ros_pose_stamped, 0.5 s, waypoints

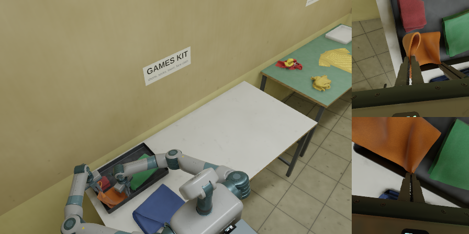R 640 148 67, 0 0 -100, 38 -93 0, 3. L 726 291 150, 0 -14 -99, 0 -99 14, 6. Base. Camera -317 362 1625, 59 -40 -70, -61 -79 -6
right_pose: {position: {x: 0.6401, y: 0.1485, z: 0.0668}, orientation: {x: 0.981, y: 0.192, z: -0.002, w: 0.001}}
right_gripper: {position: 0.0031}
left_pose: {position: {x: 0.7263, y: 0.2908, z: 0.1500}, orientation: {x: 0.997, y: -0.001, z: 0.002, w: 0.072}}
left_gripper: {position: 0.0060}
base: {forward: 0.0000, left: 0.0000, turn_left: 0.000}

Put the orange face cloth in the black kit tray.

right_pose: {position: {x: 0.6401, y: 0.1485, z: 0.0688}, orientation: {x: 0.981, y: 0.195, z: -0.002, w: 0.000}}
right_gripper: {position: 0.0241}
left_pose: {position: {x: 0.7258, y: 0.2907, z: 0.1510}, orientation: {x: 0.997, y: -0.001, z: 0.003, w: 0.071}}
left_gripper: {position: 0.0048}
base: {forward: -0.0002, left: -0.0004, turn_left: 0.000}
